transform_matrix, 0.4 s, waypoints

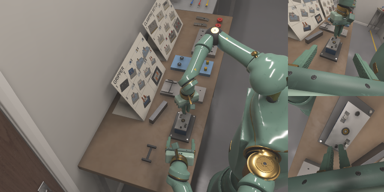R 400 -114 94, 0 0 -100, 73 68 0, 14. L 366 128 194, 17 -92 -34, -98 -18 -1, 90. Base. Camera 244 732 1219, 27 -59 -76, -94 -33 -7
right matrix: -0.682 0.732 0.000 0.400 0.732 0.682 0.004 -0.114 0.003 0.003 -1.000 0.094; gripper: 0.014
left matrix: 0.055 -0.984 0.170 0.366 -0.337 -0.178 -0.924 0.128 0.940 -0.006 -0.342 0.194; gripper: 0.090
base: 0.000 0.000 0.000

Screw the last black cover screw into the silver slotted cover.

right matrix: -0.996 -0.088 0.006 0.400 -0.088 0.996 0.003 -0.113 -0.006 0.002 -1.000 0.093; gripper: 0.022
left matrix: 0.055 -0.984 0.170 0.366 -0.337 -0.179 -0.924 0.128 0.940 -0.006 -0.342 0.194
